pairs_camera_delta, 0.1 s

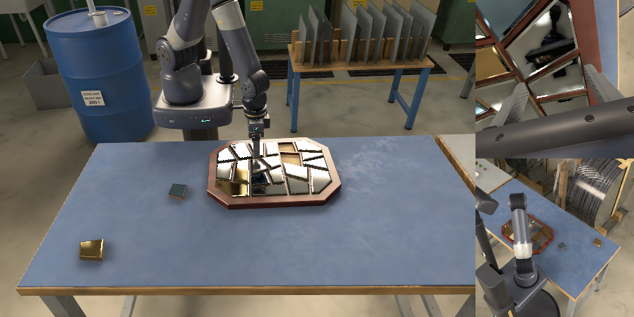R 59 -41 1134, 5 78 63, -2 -63 78, 79. Base. Camera 722, -5 -78 -63

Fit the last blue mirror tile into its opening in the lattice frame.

position x=+0 y=-3 z=-2 rotation rx=+0.0 ry=+0.0 rz=-0.1 grip=+11 | base forward=+0 left=+0 turn_left=+0.0
